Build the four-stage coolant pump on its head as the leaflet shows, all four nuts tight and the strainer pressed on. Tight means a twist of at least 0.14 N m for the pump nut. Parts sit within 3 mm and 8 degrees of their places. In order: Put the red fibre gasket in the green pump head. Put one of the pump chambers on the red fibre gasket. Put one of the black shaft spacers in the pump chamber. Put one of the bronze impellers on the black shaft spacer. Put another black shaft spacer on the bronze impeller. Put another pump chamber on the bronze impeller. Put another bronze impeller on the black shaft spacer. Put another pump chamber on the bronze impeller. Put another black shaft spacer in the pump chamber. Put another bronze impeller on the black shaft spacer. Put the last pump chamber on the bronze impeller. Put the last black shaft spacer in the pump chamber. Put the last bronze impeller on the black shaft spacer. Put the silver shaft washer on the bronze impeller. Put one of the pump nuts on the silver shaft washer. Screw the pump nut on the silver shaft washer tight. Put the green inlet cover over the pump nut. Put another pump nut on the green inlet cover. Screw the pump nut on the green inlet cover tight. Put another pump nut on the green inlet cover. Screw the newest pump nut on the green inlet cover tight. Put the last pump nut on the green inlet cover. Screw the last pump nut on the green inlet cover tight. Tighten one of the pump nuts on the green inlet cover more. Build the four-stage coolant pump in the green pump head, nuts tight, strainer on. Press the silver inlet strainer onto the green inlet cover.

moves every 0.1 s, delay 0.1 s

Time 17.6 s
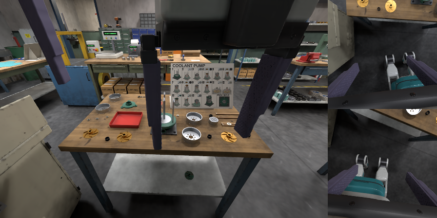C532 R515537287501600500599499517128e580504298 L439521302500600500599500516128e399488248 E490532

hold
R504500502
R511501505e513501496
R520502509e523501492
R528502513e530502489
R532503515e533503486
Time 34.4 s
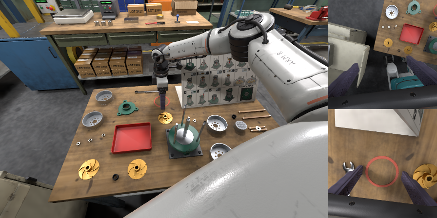C549 R497626375500600499511499401101e553530333 L419515280500600500588500548128e398482217 E471549

R500500500500500500497
hold
R500500500500500500497
hold
R500500500500500500497
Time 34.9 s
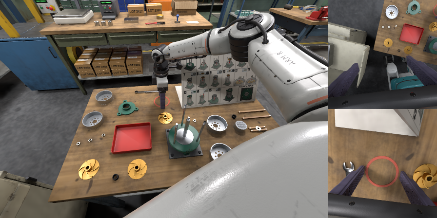C549 R497626375500600499511499401095e553530333 L419515280500600500588500548128e398482217 E471549

hold
R500500500500500500497
hold
R501501500500500500497
hold
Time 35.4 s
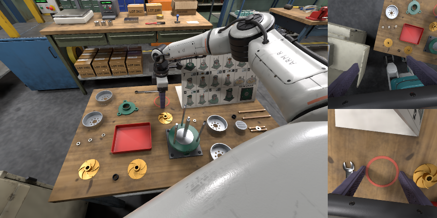C549 R497626375500600500511500401086e553530333 L419515280500600500588500548128e398482217 E471549

R500500500500500500497
R500500500
R500501500500500500497
hold
R500501500500500500497
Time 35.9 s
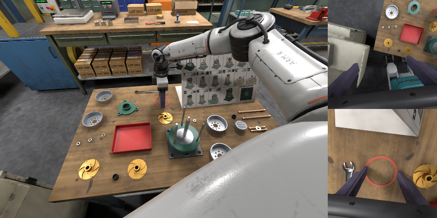C549 R497626375500600500511500401080e553530333 L419515280500600500588500548128e398482217 E471549

hold
R500501501500500500497
hold
R500501500500500500497
hold
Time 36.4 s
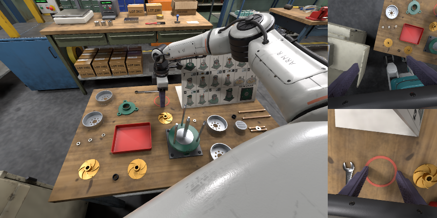C549 R497626375500600499511499401071e553530333 L419515280500600500588500548128e398482217 E471549

R500501500500500500497
hold
R500501500500500500497
hold
R500501500500500500497
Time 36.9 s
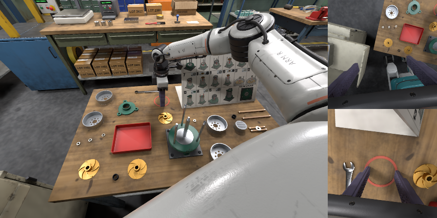C549 R497626375500600499511499401065e553530333 L419515280500600500588500548128e398482217 E471549

hold
R500501500500500500497
hold
R500501500500500500497
hold
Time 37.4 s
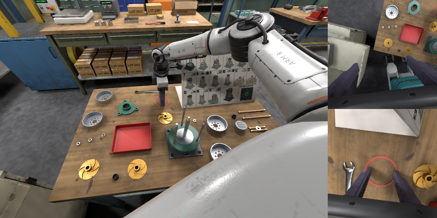C549 R497626375500600499511499401056e553530333 L419515280500600500588500548128e398482217 E471549

R500501500500500500497
hold
R500500500500500500497
hold
R500500500501500500497
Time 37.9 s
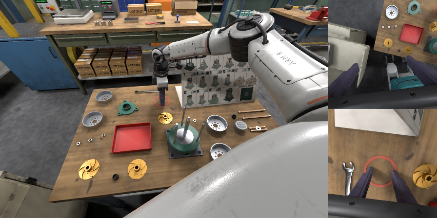C549 R497626375500600499511499401050e553530333 L419515280500600500588500548128e398482217 E471549

hold
R500501501500500500497
hold
R500501500500500500497
hold
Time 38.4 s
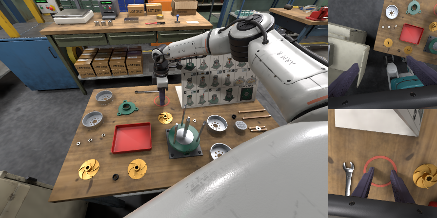C549 R497626375500600499511499401041e553530333 L419515280500600500588500548128e398482217 E471549

R500501500500500500497
hold
R500500500500500500497
hold
R500499500500500500497
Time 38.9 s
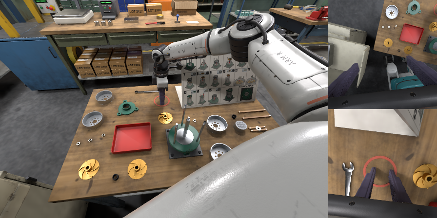C549 R497627375500600499511499401035e553530333 L419515280500600500588500548128e398482217 E471549

hold
R500500501500500500497
hold
R500500500500500500497
hold
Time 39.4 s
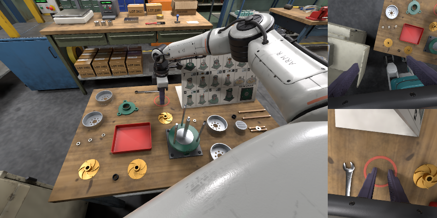C549 R497626375500600499511499401026e553530333 L419515280500600500588500548128e398482217 E471549

R500500500500500500497
hold
R500500500500500500497
hold
R500500500500500500497
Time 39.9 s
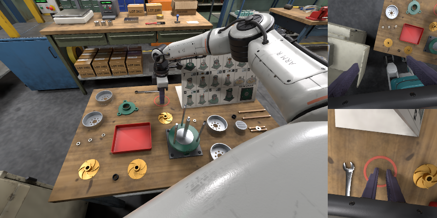C549 R497626375500600499511499401020e553530333 L419515280500600500588500548128e398482217 E471549

hold
R500500500500500500497
hold
R500500500500500500497
hold
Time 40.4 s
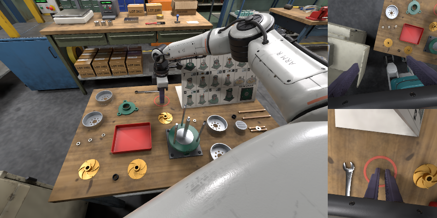C549 R497626375500600499511499401011e553530333 L419515280500600500588500548128e398482217 E471549

R500500500500500500497
hold
R500499500500500500504
R500496500
R500495500
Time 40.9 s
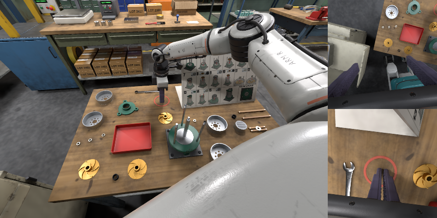C549 R497626375500600499511499401006e553530333 L419515280500600500588500548128e398482217 E471549

R500496500
R500499501500500500540
R499500503500500500540
R499500504500500500540
R499500503500500500540
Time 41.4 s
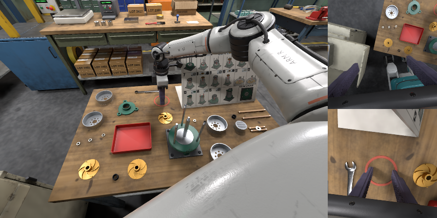C549 R497625376500600499511499401060e553530333 L419515280500600500588500548128e398482217 E471549

R499500501500500500530
hold
hold
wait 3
R500503499
R500505499
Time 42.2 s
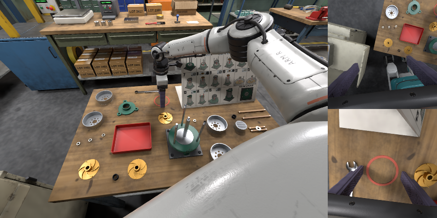C549 R497625376500600499511499401100e552530333 L419515280500600500588500548128e398482217 E471549

R500505500
R500504500
hold
R500501500
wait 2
R500501500500500500497
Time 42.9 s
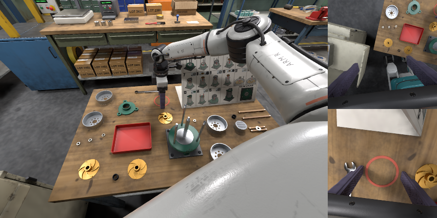C549 R497627376500600499511499401100e552531333 L419515280500600500588500548128e398482217 E471549

hold
hold
hold
R500501500500500500497
hold
R500501500500500500497
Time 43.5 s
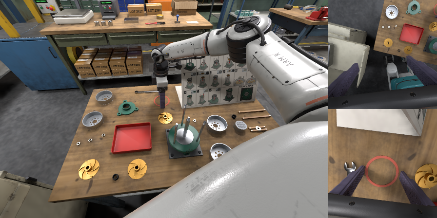C549 R497627376500600499511499401094e552531333 L419515280500600500588500548128e398482217 E471549

hold
R500501501500500500497
hold
R500501500500500500497
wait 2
R500498500
R500495500
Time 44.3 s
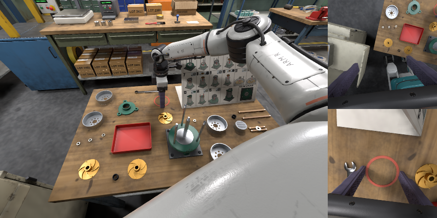C549 R497627376500600499511499401089e552531333 L419515280500600500588500548128e398482217 E471549

R500491501
R500489500
R500489500
R500490500
R500492500
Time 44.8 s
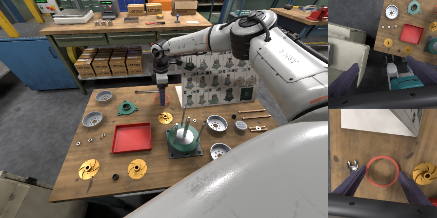C549 R497622376500600499511499401089e553529333 L419515280500600500588500548128e398482217 E471549

R500494500
hold
hold
hold
R500494498
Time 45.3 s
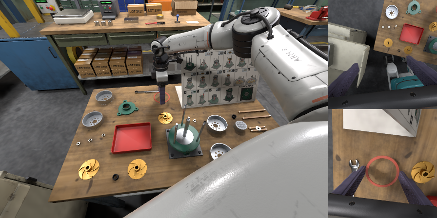C549 R497620376500600499511499401089e553528332 L419515280500600500588500548128e398482217 E471549

R500486496500501500500
R500476495500502500500
R499471493500502500500e505481496
R499468493500502500500
R499468492499502500500
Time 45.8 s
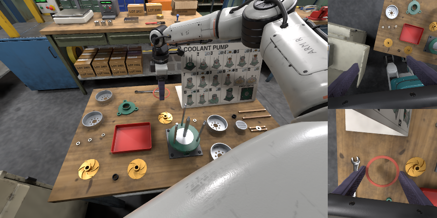C549 R497608373500600500508500400089e555521331 L418515280500600500588500548128e398481217 E471549

R500469492499502500500
R501471491500502500500
R501473488500503500500
R503475485500504499500
R506479481499505499500
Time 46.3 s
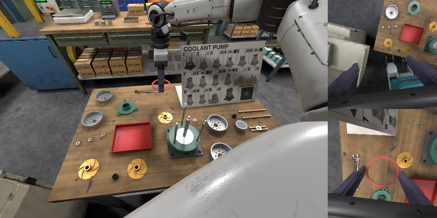C549 R497591368500600500503500400089e560512329 L419514280500600500588500548128e398482217 E471549

R508483478499506500500e515485493
R509486475500506500500
R510487473500507500500
R511487473499507500500
R510487473499507500500
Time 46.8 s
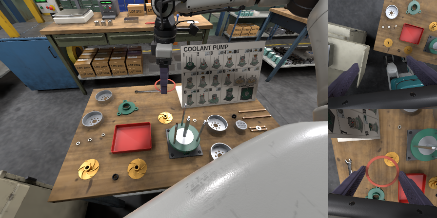C549 R502583354500600500491500400089e569505325 L419515280500600500588500548128e398482217 E471549

R510487473499507500500
R511488474499507499500
R512489474499506499500e516491490
R512490473499506500500
R512493472499507500500
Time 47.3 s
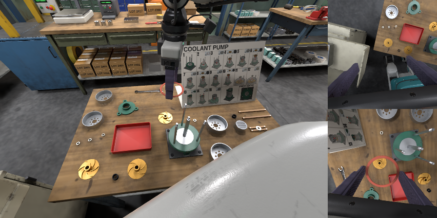C549 R508576340500600500478500402089e579500320 L419515280500600500588500548128e398482217 E471549

R513497471500506500500
R514499471500506500500
R514500472499506499500
R514500472499506499500e515498491
R514500472499506500500e516503492
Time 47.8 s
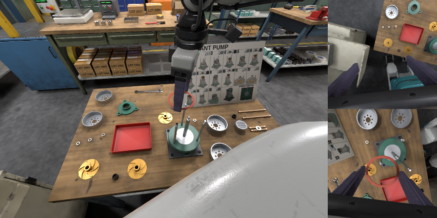C549 R515575324500600500466500406089e589499315 L419515280500600500588500548128e398482217 E471549

R513500475499505500500e516510497
R511501480499504500500
R507505487
R502508494
R500506498
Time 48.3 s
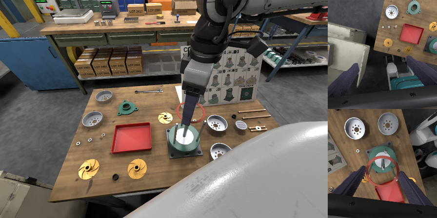C549 R521576313499600499460499408089e596503312 L419515280500600500588500548128e398482217 E471549

hold
hold
R499506500
R499512500500501499500
R500517500
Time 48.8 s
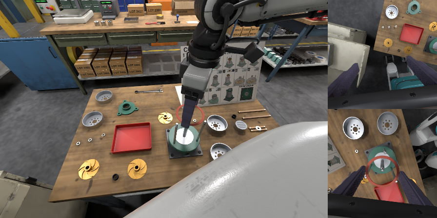C549 R520579313500600499459499409089e596503313 L419515280500600500588500548128e398482217 E471549

R499521500
R500524500
R500524501e500516508
R500523500
R500523499
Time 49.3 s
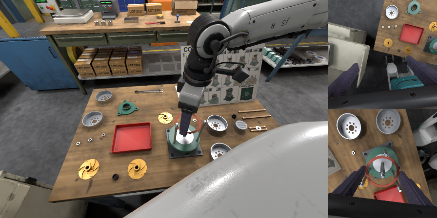C549 R520591313501600499459499409089e594508316 L419515280500600500588500548128e398482217 E471549

R501523500e499513506
R501524500e500518507
R500524501
R499523501
R499521500
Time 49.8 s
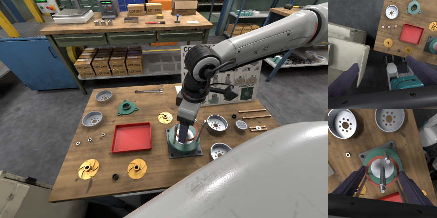C549 R520604313500600499459499409089e592515320 L419515280500600500588500548128e398482217 E471549

R500518500e498512504
R500514500
R500510500e500510503
R499505500
R500502500
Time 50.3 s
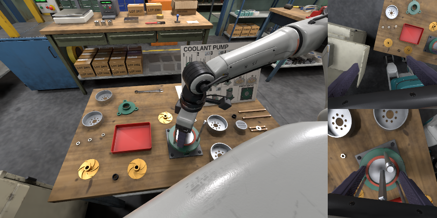C549 R520613313500600499459499409089e591521323 L419515280500600500588500548128e398482217 E471549

hold
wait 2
R500500501
hold
R500500500500500500511
hold
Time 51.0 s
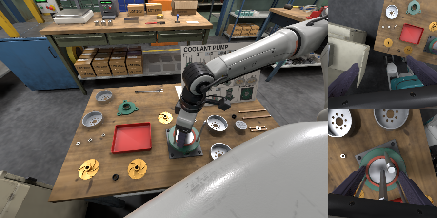C549 R520613313500600499459499409089e591522323 L419515280500600500588500548128e398482217 E471549

hold
hold
hold
hold
R500492500 L504508500500501500496e501499496
R499482500 L508517500500502500500e500498493
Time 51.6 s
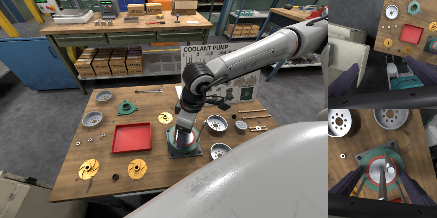C549 R520611313500600499459499409100e591521322 L419516280500600500588500547128e398481216 E471549

R499472499 L512526500500504500500
R500466499 L515532500500505500496
R500464500 L516535500500505500496e493507498
R501464500500500500504 L517535499500505500496
R500463501 L518535499500505499496
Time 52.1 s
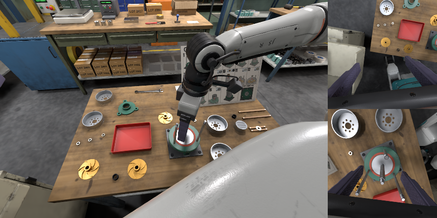C549 R520595313500600499459499409100e594516320 L426532280499600500592501540118e395483215 E471549

R500464501 L518536499500505499496e495507504
R503467502 L517536498500505499496
R508471504e508492492 L518535498500505500496
R517481509 L518535499500505500496
R526491513 L518535499500505500496
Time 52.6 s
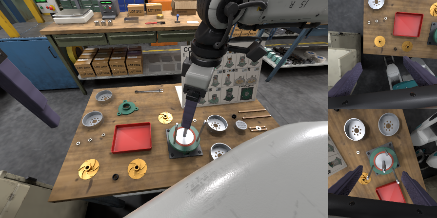C549 R524577315500600499459499409104e600512314 L437554280499600500595501530108e393488220 E471549

R532498515 L517536498500505499496e500506510
R535501516 L517536498500505499496
R534501516 L517535499501505500496
R533500517 L518534500501505500496
R533500517 L517534500500505499496e505506519
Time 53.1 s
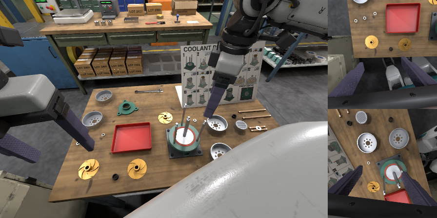C549 R541576323499600499459499409104e612522307 L446572279499600501598500522098e393490226 E471549

R533501517500500499504 L517535499500505499496
R533501517 L517535499500505500496
R532502516 L516535500500505500496
R525509512 L513535500500504500496e509509521
R517519508 L508536499501503500496
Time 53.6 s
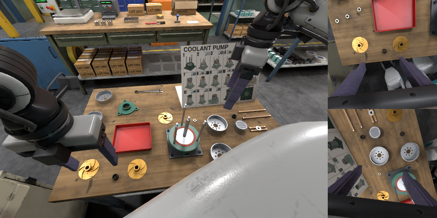C549 R559578332499600499459499409108e621535296 L456593278500600500599500512088e398496240 E471549

R508528504501500499497 L503537499501502500496
R502534501 L500538500500500499496
R501536500500500500507 L500535500500500499496e503514514
R501536500 L500529500500500500496
R500536500 L501522499501500500496
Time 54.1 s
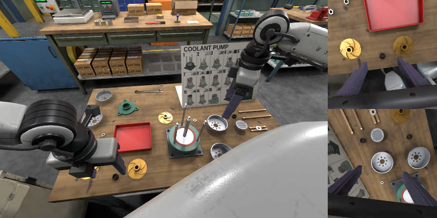C549 R562596333500600499459499409105e624539292 L457613278500600500599500510078e401504249 E471549

R500537500 L500516500501500500496
R500537500501500500500 L499509500500500500496
R501536500 L499503500500500500496
R500532500 L500500500500500500496
R499528500 L500499500500500500496
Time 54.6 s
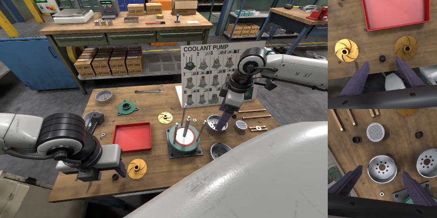C549 R562616333500600499459499409105e624540292 L456617278500600500599500510068e401506251 E471549

R499523500 L500500500500500500496
R499517500 L500500500500500500496
R499509500 L500500500500500500496
L500500500500500500496
L500500500500500500496
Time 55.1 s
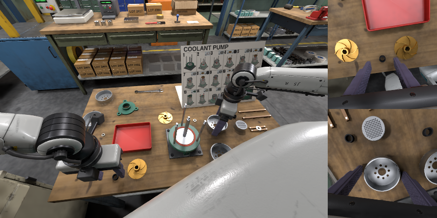C549 R562624333500600499459499409105e623539293 L456617278500600500599500510058e401506251 E471549

L500500500500500500496
L500500500500500500496
L500500500500500500496
L500500500500500500496
L500500500500500500496
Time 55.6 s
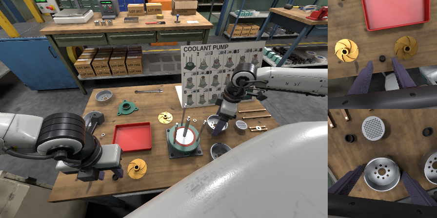C549 R562624333500600499459500409105e623539293 L456617278500600500599500510048e401506251 E471549

L500500500500500500496
L500500500500500500496
L500500500500500500496
L500500500500500500496
R500500500500500500481 L500500500500500500496
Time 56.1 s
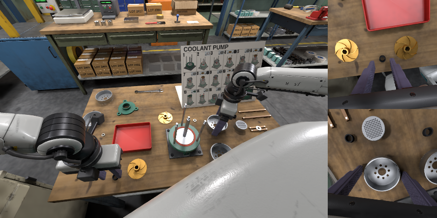C549 R562624333500600499459500409105e623539293 L456617278500600500599500510038e401506251 E471549

hold
R499500501
hold
hold
hold
